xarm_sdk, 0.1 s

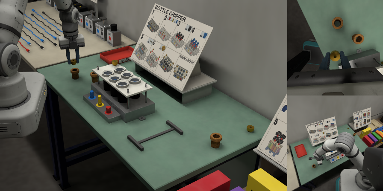R 255 445 960, 0 0 -100, 96 27 0, 28. Base. Camera 451 -1243 1731, 7 86 -50, 100 -8 1
arm.set_servo_cartesian([255.1, 445.1, 959.6, -180.0, -0.1, 105.8])
arm.set_gripper_position(219)
base.move(0.0, 0.0, 0.0)

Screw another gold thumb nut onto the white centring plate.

arm.set_servo_cartesian([279.6, 429.2, 977.6, -179.9, -0.1, 130.1])
arm.set_gripper_position(0)
base.move(-0.3, 0.0, 0.0)
